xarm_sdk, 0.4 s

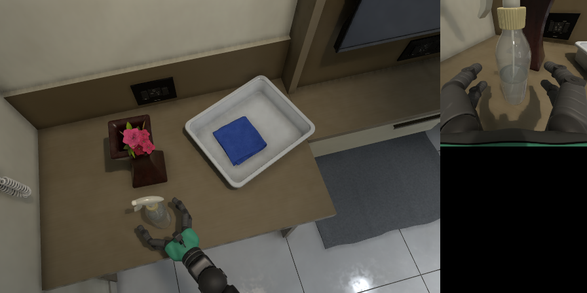R 333 845 93, 31 91 -26, 95 -32 0, 106, tips 18 -62 147, 18 60 147, -18 60 147, -18 -60 147. Camera 225 571 1078, 36 22 -91, 51 -86 -1
arm.set_servo_cartesian([333.3, 845.0, 92.8, -179.9, -74.8, 71.2])
arm.set_gripper_position(713)
arm.move_thumb(18.4, -61.8, 146.6)
arm.move_index(18.4, 60.0, 146.8)
arm.move_middle(-18.4, 59.9, 146.8)
arm.move_ring(-18.4, -60.0, 146.8)

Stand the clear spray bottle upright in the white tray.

arm.set_servo_cartesian([338.6, 857.3, 92.9, -179.9, -74.9, 71.3])
arm.set_gripper_position(714)
arm.move_thumb(18.4, -61.1, 147.0)
arm.move_index(18.4, 61.1, 147.1)
arm.move_middle(-18.4, 61.1, 147.1)
arm.move_ring(-18.4, -61.1, 147.1)
